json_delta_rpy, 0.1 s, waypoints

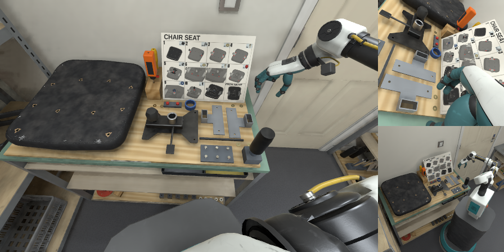R 425 -480 203, 0 0 -100, 67 74 0, 57, tips 15 11 124, 23 83 125, 6 82 125, -10 40 66, -21 39 60. Base. Head -20 50. Camera 91 -32 604, 56 -22 -80, -34 -94 2

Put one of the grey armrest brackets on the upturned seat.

{"arm": {"position": {"x": -6.0, "y": 12.8, "z": -50.0}, "rotation": {"roll": -0.4, "pitch": -0.1, "yaw": 7.8}, "grip": 0.60, "thumb": {"thumb_x": 0.1, "thumb_y": -0.3, "thumb_z": 0.0}, "index": {"index_x": -0.2, "index_y": -0.3, "index_z": 0.0}, "middle": {"middle_x": 0.0, "middle_y": 0.2, "middle_z": 0.0}, "ring": {"ring_x": -0.1, "ring_y": 0.2, "ring_z": 0.4}, "little": {"little_x": 0.3, "little_y": 0.2, "little_z": 0.6}}, "base": {"forward": -0.4, "left": -0.5, "turn_left": 0.0}, "head": {"pan": 0.5, "tilt": 0.0}}
